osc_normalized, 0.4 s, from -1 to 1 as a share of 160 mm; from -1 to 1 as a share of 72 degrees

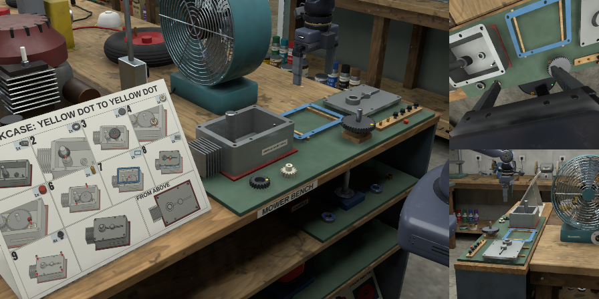R 491 -75 204, 0 0 -100, -23 -97 0, 110. Base. Camera -48 1046 653, 52 -71 -48, -81 -59 0

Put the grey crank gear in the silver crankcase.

[0.186, 0.406, 0.017, -0.004, 0.002, -0.001, -1.00, 0.000, 0.000, 0.000]
